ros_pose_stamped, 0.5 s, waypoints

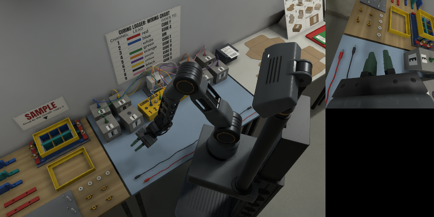R 463 133 145, 57 62 -54, 81 -37 45, 20. Base. Camera 79 667 1242, 24 -57 -78, -94 -34 -4
pose: {position: {x: 0.4635, y: 0.1333, z: 0.1446}, orientation: {x: -0.675, y: -0.560, z: -0.476, w: 0.062}}
gripper: {position: 0.0195}
base: {forward: 0.0000, left: 0.0000, turn_left: 0.000}

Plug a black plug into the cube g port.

pose: {position: {x: 0.4284, y: 0.2122, z: 0.1002}, orientation: {x: -0.766, y: -0.408, z: -0.451, w: 0.209}}
base: {forward: 0.0002, left: 0.0000, turn_left: 0.000}
